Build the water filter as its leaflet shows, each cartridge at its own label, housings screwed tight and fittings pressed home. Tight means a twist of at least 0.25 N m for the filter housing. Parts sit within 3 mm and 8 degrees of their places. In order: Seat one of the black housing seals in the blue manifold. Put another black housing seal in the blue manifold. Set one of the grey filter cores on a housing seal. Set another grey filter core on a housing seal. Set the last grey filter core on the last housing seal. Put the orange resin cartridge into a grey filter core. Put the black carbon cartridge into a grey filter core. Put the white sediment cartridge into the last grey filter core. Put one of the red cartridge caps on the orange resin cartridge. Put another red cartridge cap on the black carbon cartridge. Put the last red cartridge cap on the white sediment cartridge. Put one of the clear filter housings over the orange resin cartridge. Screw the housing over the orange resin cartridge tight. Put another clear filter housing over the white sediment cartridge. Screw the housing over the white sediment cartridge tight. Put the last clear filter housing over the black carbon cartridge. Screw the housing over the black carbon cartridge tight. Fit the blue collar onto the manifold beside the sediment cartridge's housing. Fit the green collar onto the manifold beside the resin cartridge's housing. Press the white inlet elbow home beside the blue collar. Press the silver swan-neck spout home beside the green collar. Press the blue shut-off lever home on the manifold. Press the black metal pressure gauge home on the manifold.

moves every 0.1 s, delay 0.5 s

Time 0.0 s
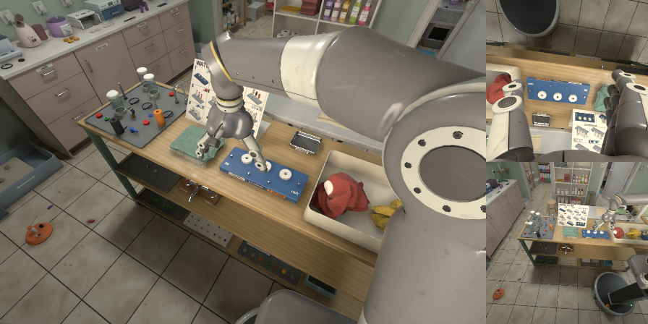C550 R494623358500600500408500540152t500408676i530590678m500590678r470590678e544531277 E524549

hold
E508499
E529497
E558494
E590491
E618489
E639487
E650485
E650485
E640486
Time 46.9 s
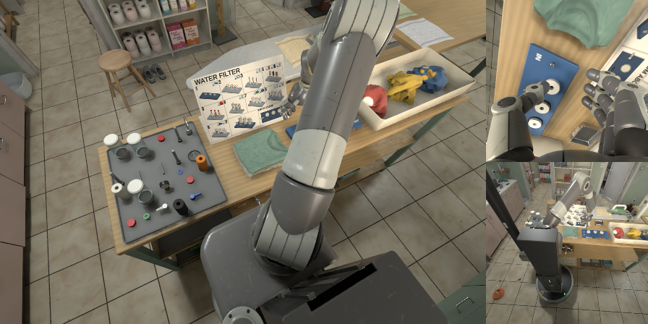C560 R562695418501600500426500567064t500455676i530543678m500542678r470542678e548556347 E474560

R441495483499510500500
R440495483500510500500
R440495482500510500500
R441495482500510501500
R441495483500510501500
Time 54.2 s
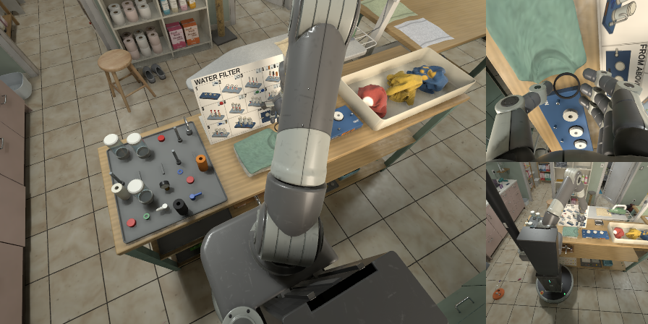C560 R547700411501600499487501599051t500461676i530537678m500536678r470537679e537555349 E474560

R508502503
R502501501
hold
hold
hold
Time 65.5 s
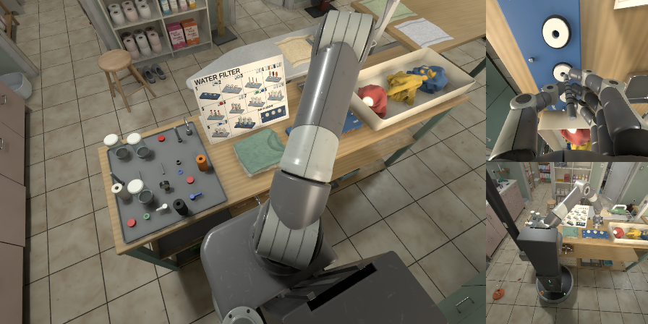C560 R598697432520598504474502596008t500485675i530511677m500516678r470511677e550569356 E474560

hold
R501500500
hold
hold
hold
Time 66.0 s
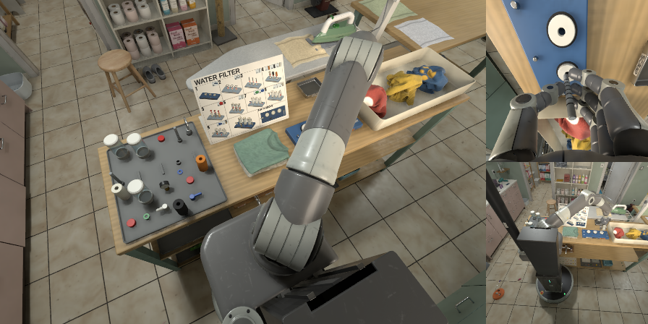C560 R617699438520598504474501596008t500485675i530511677m500516678r470511677e562584359 E474560

hold
R499501499503500501500
R499502498506499502500
R500503497507499502500
R500504498508499502500
R499507499
R500508499
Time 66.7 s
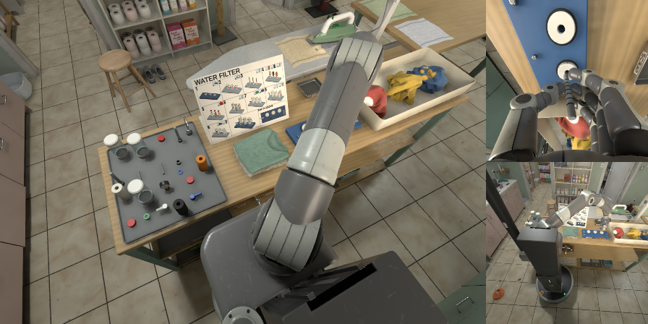C560 R618699439520598504474501596008t500485675i530511677m500516678r470511677e562584359 E474560

R500509500
R500508500
hold
R500501500
hold
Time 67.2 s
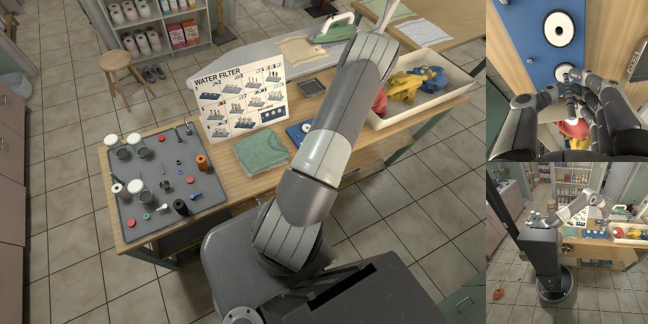C560 R617701438517597516473490596008t500485675i530511677m500516678r470511677e566579355 E474560

hold
Rt500502500m500496499
Rt500501500m500499500
Rt500499500i500501500m500501500r500501500
Rt500498500i500503500m500502500r500503500
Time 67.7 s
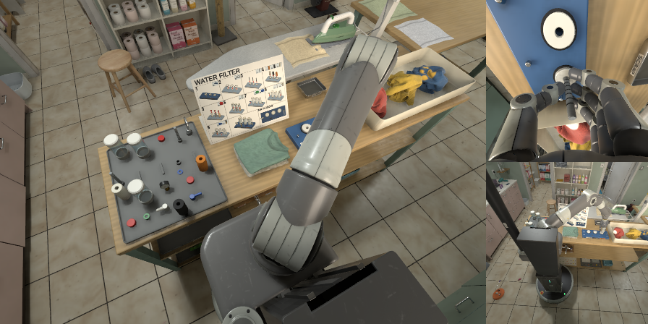C560 R617704438517597516472490596008t500485675i530511677m500516678r470511677e567581355 E474560

Rt500496500i500504500m500503500r500504500
Ri500504500m500503500r500504500
Rt500497500i500504501m500502500r500504501
Rt500497500i500504501r500504501
Ri500504501r500504501
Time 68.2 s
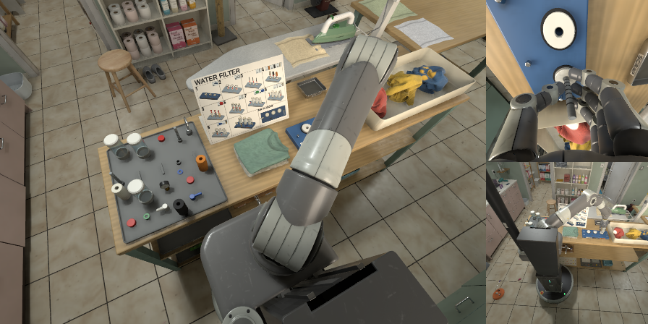C560 R617704438517597516472490596010t500484675i530512677m500517678r470512677e567581355 E474560

hold
hold
Rt500499501
hold
R500498500i500501500
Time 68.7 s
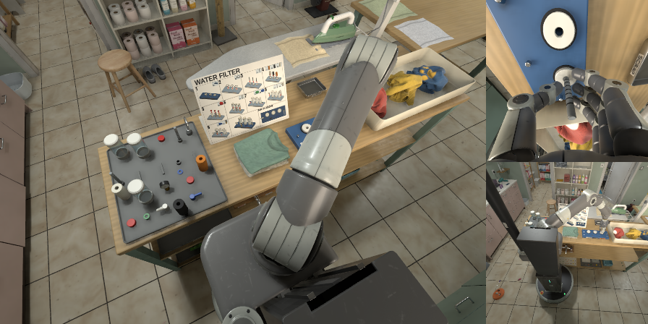C560 R617704438517597516472490596017t500480675i530517677m500520678r470517677e567581355 E474560

R500492500
R499483499t500498500i500503500m500502500r500503500
R495469498
R487458496500500501500
R473456491499499501500
R460461487498497501500
R451470485498497502500
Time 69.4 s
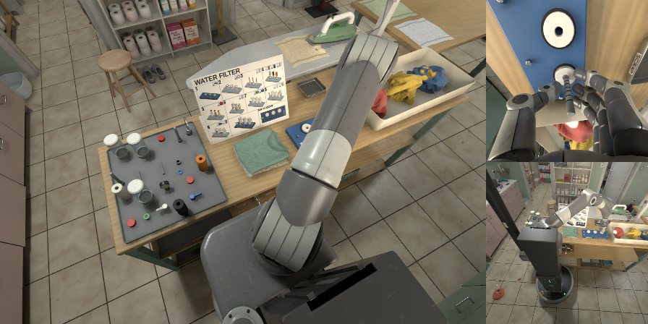C560 R617702438517597516472490596019t500478676i530520678m500520678r470519678e566580355 E474560

R446479483498497502500
R444487481498497502500
R441491481497497502500e477476485
R440494481497497502500
R441497481498496502500
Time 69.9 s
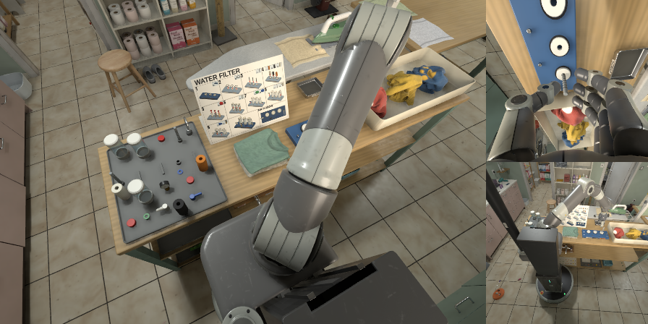C560 R604681433516598516470490595023t500476676i530522678m500522678r470522678e559563348 E474560

R441498482498496502500
R441498483497497502500
R441499484497497502500
R441499485497496501500
R440498487498496501500
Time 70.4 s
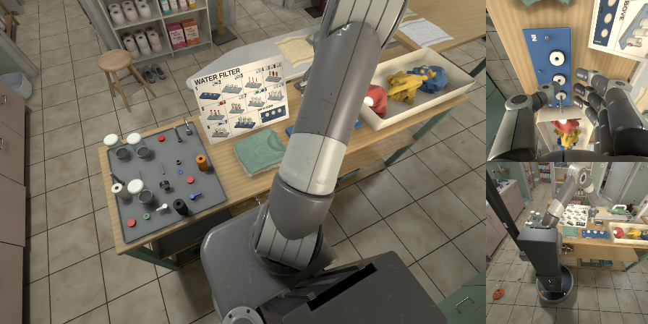C560 R572675423512598514464491593023t500476676i530522678m500522678r470522678e545547339 E474560

R439498488498497502500
R440499490498497502500
R440499491498496502500
R439498492498496502500
R439498493498496501500
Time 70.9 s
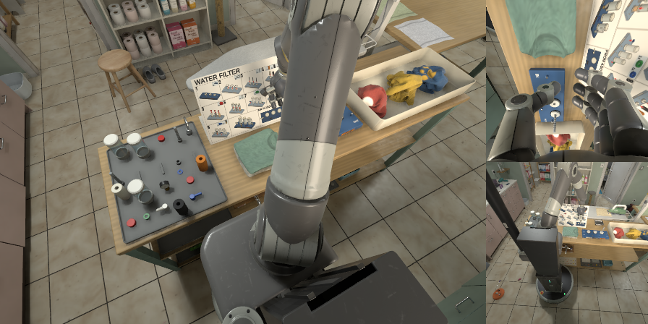C560 R539674414509599511458494590023t500476676i530522678m500522678r470522678e531540334 E474560

R439498495498496501500
R439499496497497502500
R440499497498497502500
R440498499498496501500
R439499499498496501500
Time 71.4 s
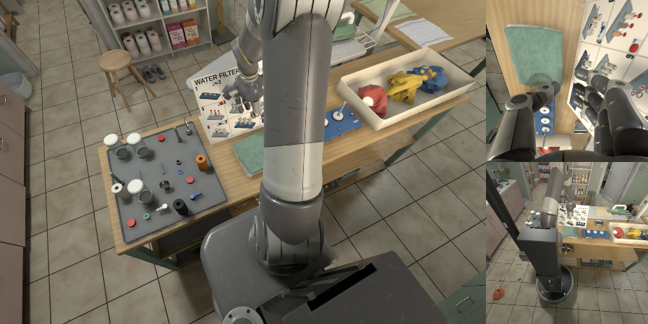C560 R505673409505600508452495588023t500476676i530522678m500522678r470522678e519538331 E474560

R438501499498496502500
R439504500498496502500
R440507500499497501500
R440512500499497501500
R443518499499497502500
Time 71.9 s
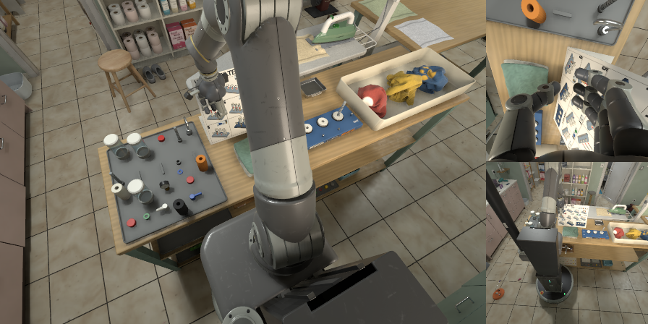C560 R475672407503600505447498585023t500476676i530522678m500522678r470522678e506542334 E474560

R456527500499497502500
R470532500
R485527501500499501500
R496518500e499511507
R501509500
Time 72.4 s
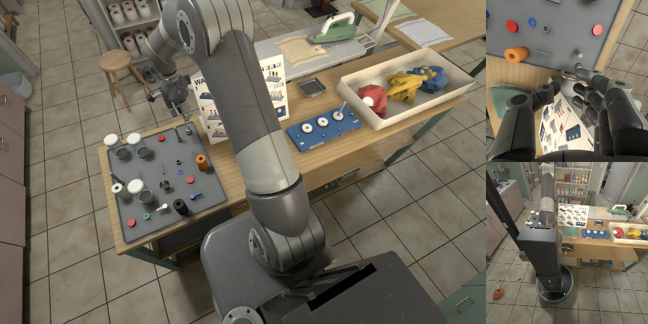C560 R441675407502600501442500581023t500476676i530522678m500522678r470522678e490552340 E474560

R502504501
hold
hold
hold
hold
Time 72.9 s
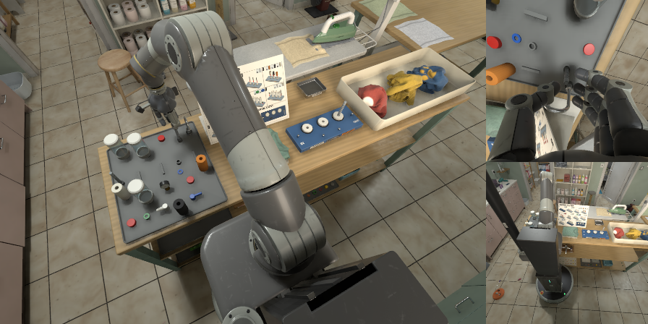C560 R426689406501600499439501579023t500476676i530522678m500522678r470522678e482565346 E474560

hold
R501506500
R501514500
R501526500
R500534500
R500534500
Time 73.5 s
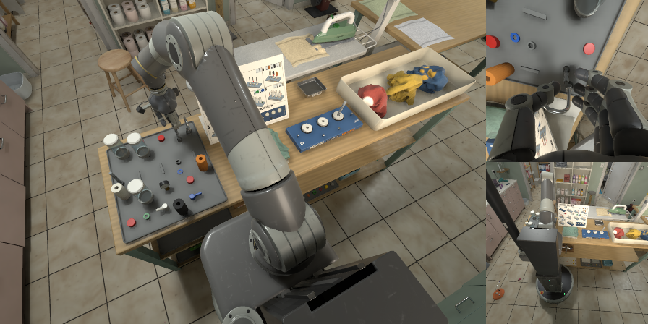C560 R426690407500600500439500579023t500476676i530522678m500522678r470522678e482565347 E474560

R500527500t500505500i500496500m500495500r500496500
R501519500t500506500
R501513500i500496500m500495500r500496500
Rt500505500i500496500m500495500r500496500
R500501500i500496500r500496500
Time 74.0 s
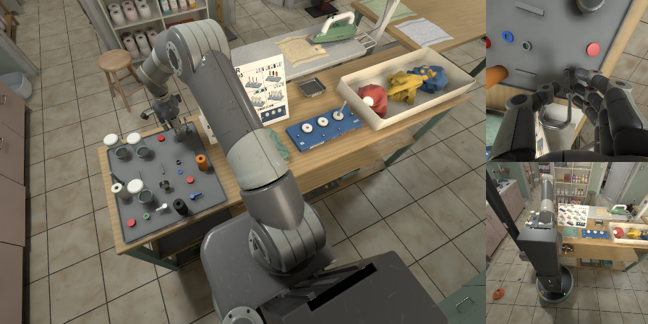C560 R427700407500600499439501579023t500476676i530522678m500522678r470522678e480571349 E474560

Rt500503499i500499500m500499499r500499500
Rt500505498i500499500m500497499r500499500
R500499500t500507497i500499499m500496498r500499499
R500492500t500506498
R500484500i500498499m500495498r500498499
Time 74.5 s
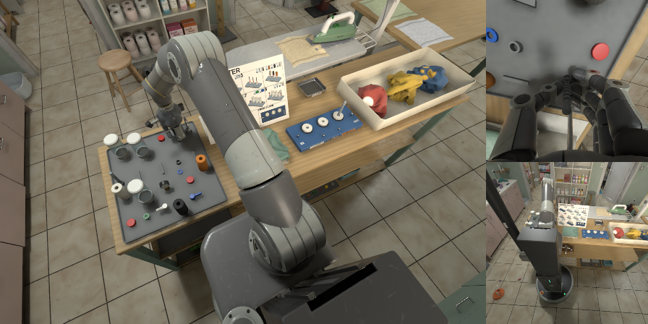C560 R427710407500600500439500579012t500482676i530518678m500516678r470518678e478577352 E474560

R500477500m500494498
R501473500
R500471500i500499500
R500471500
R500470500
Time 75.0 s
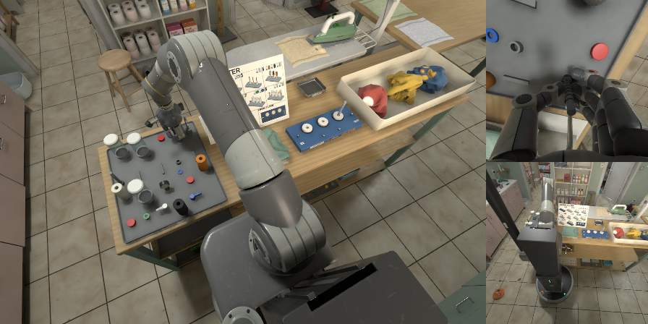C560 R427710407500600500439500579008t500485675i530515677m500516678r470515677e478576351 E474560

R502468500
R508461501
R518456502t500503499
R534459504
R548468506
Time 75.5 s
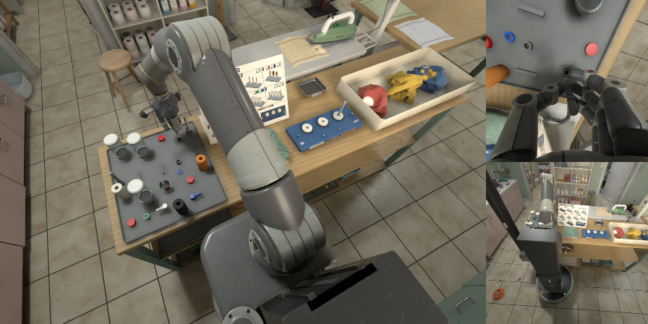C560 R427694407500600500439500579008t500485675i530514677m500516678r470514677e481567348 E474560

R557481508
R562491509
R563496508
R563498508
R564498508
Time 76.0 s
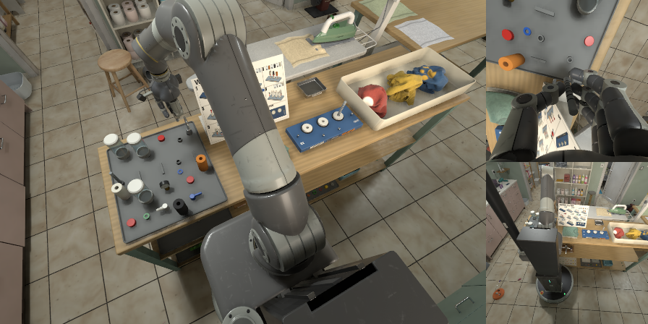C560 R435673408500600500439499579008t500485675i530514677m500516678r470514677e489554341 E474560

R563498509500500499500
R563498509e529495500
R564498508
R564498508
R563499508
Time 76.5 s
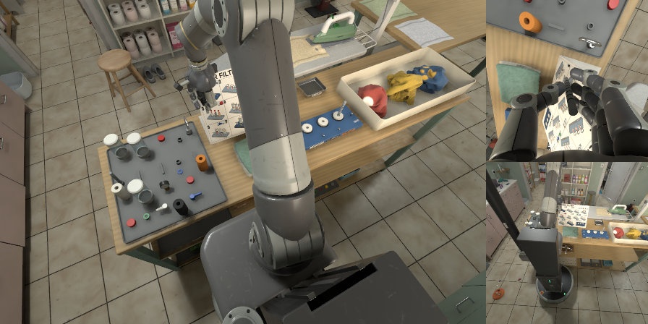C560 R465667412499600500439500579008t500485675i530514677m500516678r470514677e506544338 E474560

R562499508
R563500508
R564501508
R563502509
R563503509500500499500
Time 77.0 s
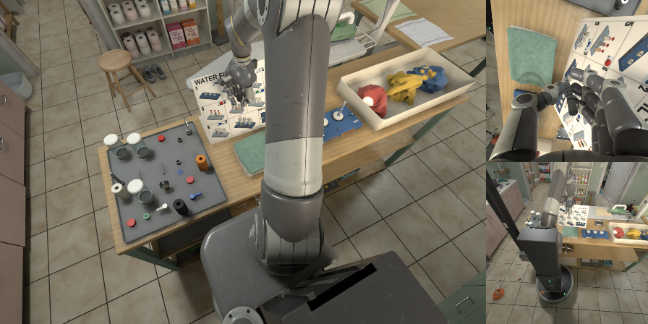C560 R504666417500600500439500579008t500485675i530514677m500516678r470514677e522542337 E474560

R563505508
R563508507
R562511508
R561515508
R559519508
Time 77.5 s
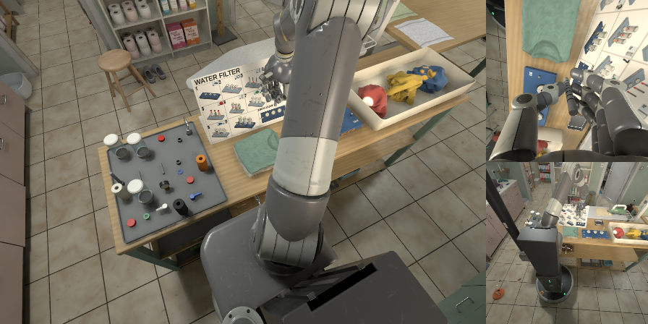C560 R539667421500600500439500579008t500485675i530514677m500516678r470514677e536544338 E474560

R556527507
R550535506
R536543505
R522546503
R509536502
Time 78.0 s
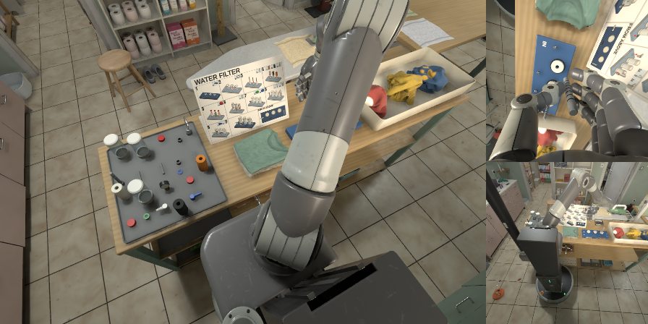C560 R573672426500600499439501579008t500485675i530514677m500516678r470514677e550553344 E474560

R501521501
R498509500
R499504499
hold
hold
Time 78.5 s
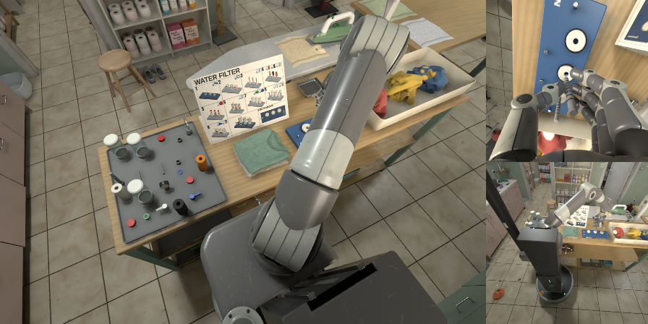C560 R596690428500600499439501579008t500485675i530514677m500516678r470514677e564571351 E474560

hold
hold
hold
R500501500502500502500
R501503499504500504500
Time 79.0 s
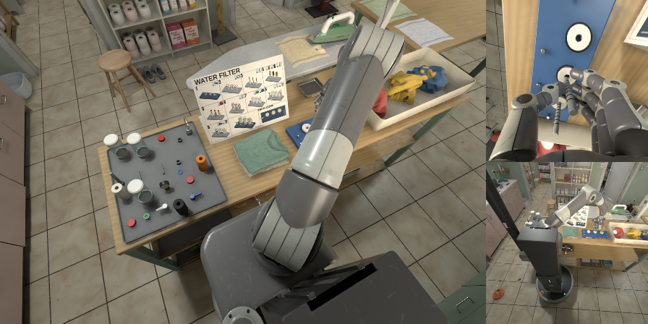C560 R597698429501600500439501579008t500485675i530514677m500516678r470514677e565575353 E474560

R502505498505500505500
R501506498505500504500
R500507499504500502500t500502499i500501500m500493497
R500508499
R499509500500500501500
R500508501t500504499
